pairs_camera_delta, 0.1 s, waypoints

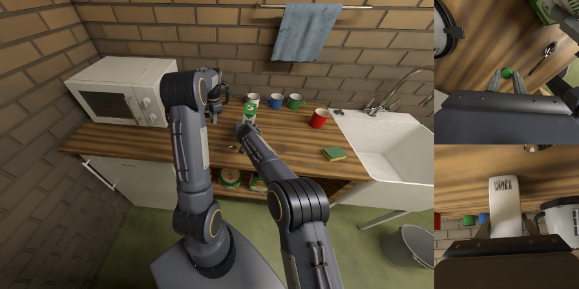R 154 -89 791, 18 -24 95, -98 -16 14, 60. L -22 -128 787, -1 67 74, 45 67 -60, 26. Camera 617, 0 -67 -75

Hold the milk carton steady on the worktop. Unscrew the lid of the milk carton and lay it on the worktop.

R: position x=-1 y=+0 z=+0 rotation rx=-0.2 ry=+0.5 rz=+0.5 grip=-7 | L: position x=+3 y=+24 z=+26 rotation rx=+0.2 ry=+0.0 rz=+0.0 grip=-26
